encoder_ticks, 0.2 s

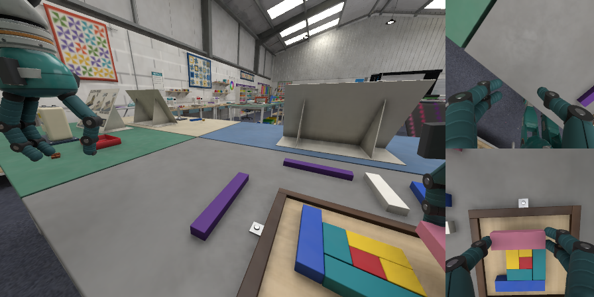R joints 96 69 -90 130 -88 82 102, 328 -217 71, -6 -15 -99, -92 40 -1, 84, tips 0 -54 145, 12 48 146, -12 47 147. L joints 83 84 -69 112 -82 85 -28, 415 317 131, 0 0 -100, 26 -96 0, 57, tips 0 38 145, 12 -36 147, -12 -37 147. Torso joints 481. Base. Camera 201 11 218, 94 11 -33, 11 -99 0
3137,2838,1020,3524,1049,2976,3214,84,0,-54,145,12,48,146,-12,47,147,2988,3009,1261,3327,1121,3020,1730,57,0,38,145,12,-36,147,-12,-37,147,481,0,0,2048

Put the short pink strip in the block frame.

3138,2822,1001,3537,1032,2956,3239,69,0,-40,146,12,37,146,-12,37,147,2989,3010,1261,3328,1121,3020,1730,58,0,38,146,12,-37,147,-12,-37,147,481,0,0,2048
